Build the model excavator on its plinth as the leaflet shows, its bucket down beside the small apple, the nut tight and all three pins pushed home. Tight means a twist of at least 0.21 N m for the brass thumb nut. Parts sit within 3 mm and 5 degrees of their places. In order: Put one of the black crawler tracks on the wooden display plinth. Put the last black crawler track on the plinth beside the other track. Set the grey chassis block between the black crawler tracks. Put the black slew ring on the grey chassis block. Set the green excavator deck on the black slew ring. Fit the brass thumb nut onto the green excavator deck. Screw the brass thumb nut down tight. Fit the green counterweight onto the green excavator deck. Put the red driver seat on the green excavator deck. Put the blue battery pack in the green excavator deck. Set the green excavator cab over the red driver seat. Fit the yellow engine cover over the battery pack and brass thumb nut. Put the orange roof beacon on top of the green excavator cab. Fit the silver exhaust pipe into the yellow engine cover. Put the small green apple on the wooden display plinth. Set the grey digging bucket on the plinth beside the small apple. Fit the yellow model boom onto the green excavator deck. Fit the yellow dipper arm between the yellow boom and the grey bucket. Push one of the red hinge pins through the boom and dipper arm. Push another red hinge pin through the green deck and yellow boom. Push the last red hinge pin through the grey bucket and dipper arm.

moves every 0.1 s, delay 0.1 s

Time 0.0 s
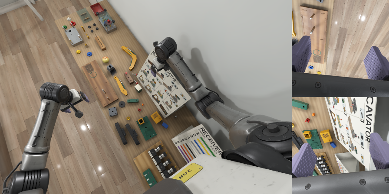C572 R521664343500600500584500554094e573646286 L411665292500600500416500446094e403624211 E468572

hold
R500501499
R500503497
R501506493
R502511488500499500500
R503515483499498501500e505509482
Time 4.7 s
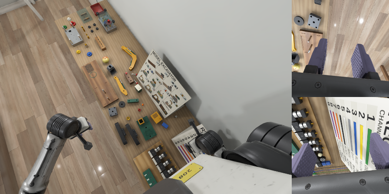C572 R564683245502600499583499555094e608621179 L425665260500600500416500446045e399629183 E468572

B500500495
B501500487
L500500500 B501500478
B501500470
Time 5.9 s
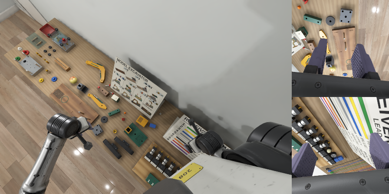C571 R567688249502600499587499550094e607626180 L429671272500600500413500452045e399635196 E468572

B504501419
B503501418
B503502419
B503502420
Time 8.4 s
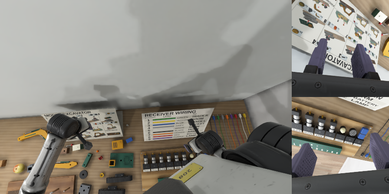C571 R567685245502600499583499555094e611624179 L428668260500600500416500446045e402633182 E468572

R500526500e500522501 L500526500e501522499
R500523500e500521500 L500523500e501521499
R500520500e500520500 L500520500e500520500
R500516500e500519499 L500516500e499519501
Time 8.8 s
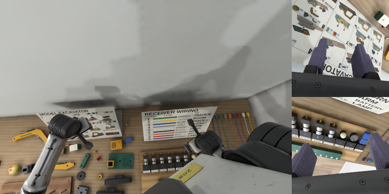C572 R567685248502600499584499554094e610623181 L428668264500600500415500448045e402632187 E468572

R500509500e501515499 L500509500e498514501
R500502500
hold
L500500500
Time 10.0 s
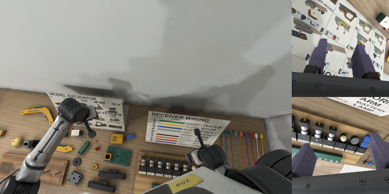C572 R564689235501600499593499537094e595627161 L431672277500600500407500464045e391636206 E487572

E654497
E662494
E661492
E651492
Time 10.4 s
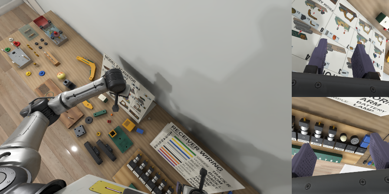C571 R553684198500600498597499475094e533623121 L471667311500600500404500527045e396631278 E526571

E634493
E611495
E582496
E549498
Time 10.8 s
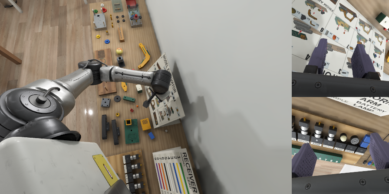C569 R520687172499600498564499424094e459625120 L518669312500600500437500578045e439633328 E558569

hold
hold
hold
hold
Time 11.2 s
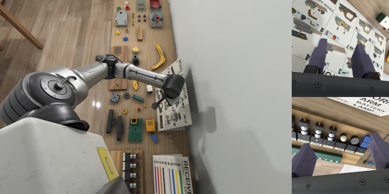C569 R509684171499600498551499414094e441622130 L531667309500600500450500587045e455631338 E561569

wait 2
L495504497500498500497
L488508493500495500500
L479515487500491500500
L471521482500488500500
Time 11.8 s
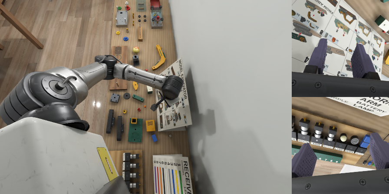C569 R509684171499600498551499414094e441622130 L527669307501600500446500584045e451633337 E561569

L463527476500485500500
L458531473500482500500
L455532472500481500500
L455532473500481500500
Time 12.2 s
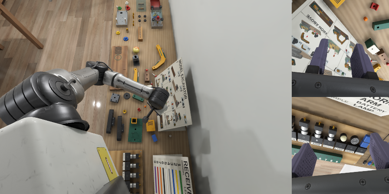C569 R509684171499600498551499414094e441623130 L511682296500600500427500569042e434638330 E561569

L456532473500481500500
L456532472500481500500
L456532471499482500500
L455532472500482500500e463500477
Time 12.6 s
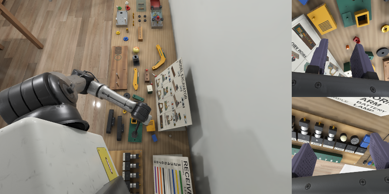C569 R509684171499600498551499414094e441623130 L491696284500600500411500545042e417641319 E561569

L455532472500481500500e465498476
L456531473500481500500
L459530474500482500500
L461528475500484500500
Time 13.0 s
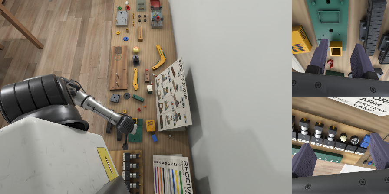C569 R509684171499600498551499414094e441623130 L472710272500600500402500518042e402640308 E561569

L467523480500487500500
L475518484500489500500
L484512490500493500500e491497490
L490507493500496500500e496498496
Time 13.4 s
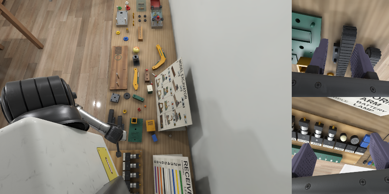C569 R509684171499600498551499414094e441622130 L459719264500600500400500499042e394638299 E561569

L495503498500498500500e498499499
Le499500499
hold
hold
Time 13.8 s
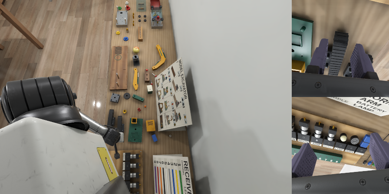C569 R509684171499600498551499414094e441623130 L457720263500600500400500496042e393638299 E561569

L500502504
L500505508
L499509511
L499512512
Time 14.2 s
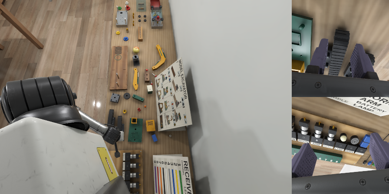C569 R509684171499600498551499414094e441622130 L457723266500600500400500496042e394638300 E561569

L499513511
L500513508
L500511505
L500508502
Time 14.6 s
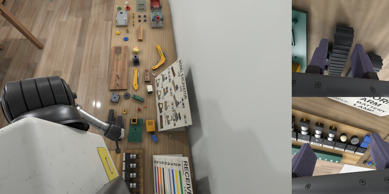C569 R509684171499600498551499414094e441623130 L457728269500600500400500496042e395639301 E561569

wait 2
L500500500
hold
L500500500500500500473
hold
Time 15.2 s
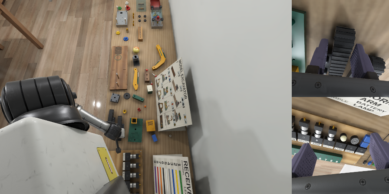C569 R509684171499600498551499414094e441623130 L457729270500600500400500496042e396639301 E561569

hold
hold
hold
hold
hold
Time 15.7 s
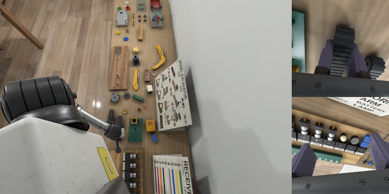C569 R509684171499600498551499414094e441623130 L457729270500600500400500496026e396639301 E561569

hold
L500499501
L499496502
L497490504
L492482512
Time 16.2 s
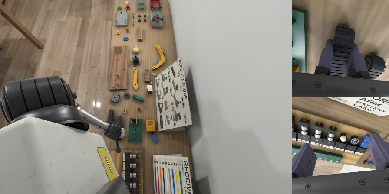C569 R509684171499600498551499414094e441623130 L457728270500600500400500496025e395638302 E561569

L487477522e489479526
L482476535
L478478545
L475486553
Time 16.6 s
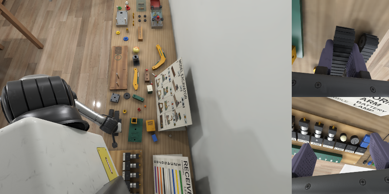C569 R509684171499600498551499414094e441622130 L449717284500600500400500496025e389625316 E561569

L476493559e498459543
L479498563e504461541
L481499564e507464535
L483500564e510468530
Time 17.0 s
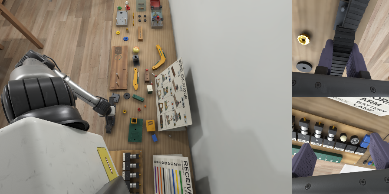C569 R509684171499600498551499414094e441622130 L440715307500600500400500496025e390608333 E561569

L487501565e512472527
L492502566
L494503565
L496503563
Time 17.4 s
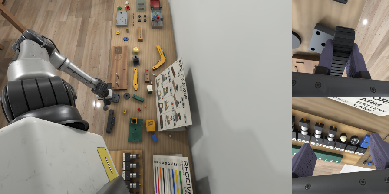C569 R509684171499600498551499414094e441623130 L435716336500600500400500496025e395599343 E561569

L499502559
L502502550
L502502539
L502501525
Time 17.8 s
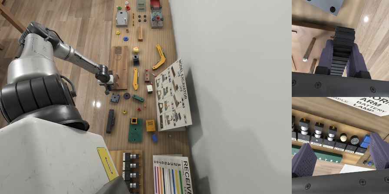C569 R509684171499600498551499414094e441622130 L435717360500600500400500496025e400599346 E561569

L501500515
hold
L501500501
L501500500
